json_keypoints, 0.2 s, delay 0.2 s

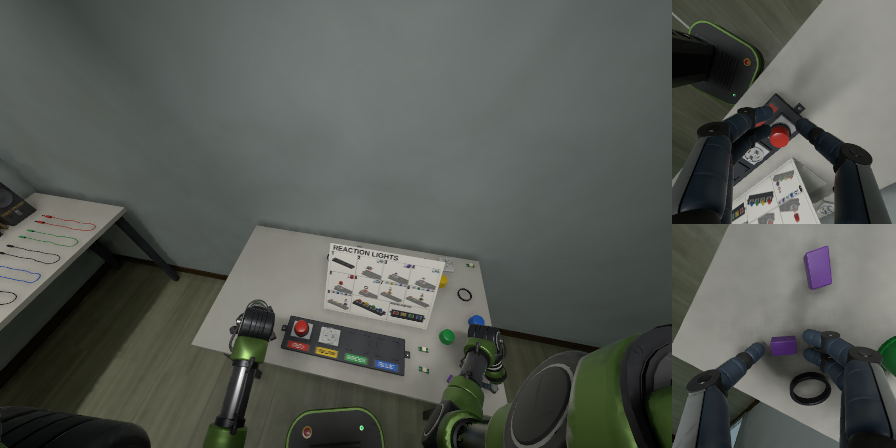R 253 -498 19, 0 -1 -100, 86 50 -1, 41, tips 0 -30 146, 12 28 146, -12 29 146. L 400 205 179, 0 0 -100, 92 40 0, 25, tips 0 21 145, 12 -20 147, -12 -21 147. Base. Camera 110 -6 1024, 66 -4 -75, -6 -100 0
{"right": {"points": [253.4, -497.4, 139.0, 226.5, -513.7, 19.2, 279.6, -482.7, 18.9], "thumb": [0.0, -30.0, 145.6], "index": [11.5, 28.3, 146.4], "middle": [-11.5, 28.9, 146.3]}, "left": {"points": [400.4, 204.5, 298.8, 420.8, 213.7, 178.8, 380.0, 195.8, 178.7], "thumb": [0.0, 21.3, 145.5], "index": [11.5, -20.1, 146.9], "middle": [-11.5, -20.6, 146.7]}, "base": [0.0, 0.0, 0.000]}

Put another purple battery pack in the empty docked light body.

{"right": {"points": [253.2, -498.6, 136.1, 233.9, -509.3, 16.1, 271.8, -487.2, 16.1], "thumb": [0.0, -19.0, 145.6], "index": [11.5, 18.3, 146.4], "middle": [-11.5, 17.9, 146.3]}, "left": {"points": [400.3, 204.8, 298.8, 420.6, 213.8, 178.8, 380.0, 196.0, 178.8], "thumb": [0.0, 21.5, 145.5], "index": [11.5, -20.0, 147.0], "middle": [-11.5, -20.5, 146.8]}, "base": [-0.2, 0.1, 0.000]}
